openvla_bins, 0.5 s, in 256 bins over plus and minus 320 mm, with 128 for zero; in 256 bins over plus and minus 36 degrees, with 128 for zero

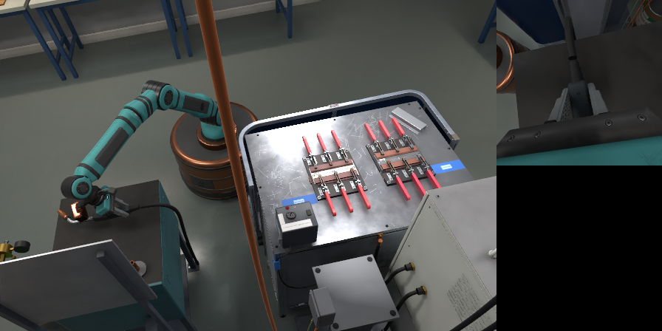R -498 180 1503, 54 44 71, 22 75 -63, 33. Base. Camera 1340, -9 -63 -77

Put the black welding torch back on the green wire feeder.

129 135 135 127 131 130 140 128 128 128
